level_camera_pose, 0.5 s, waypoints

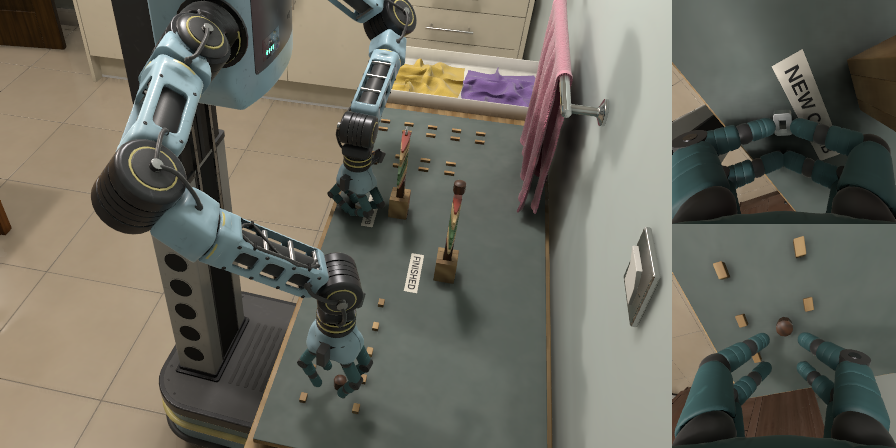R 12 913 660, 0 100 0, 90 0 -44, 28, tips 18 -22 131, 19 22 131, -19 22 131, -19 -22 131. L 58 970 1144, 0 100 0, 76 0 -65, 12, tips 19 13 108, 19 -15 109, -19 -7 108, -19 6 108. Base. Camera 976, 1 66 75, 100 -2 0
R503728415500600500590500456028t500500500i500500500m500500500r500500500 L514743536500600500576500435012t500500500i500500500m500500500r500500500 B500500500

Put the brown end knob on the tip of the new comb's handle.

R503728415500600500590500456029 L514739536500600500576500435006t500498499i500503498m500503498r500498499
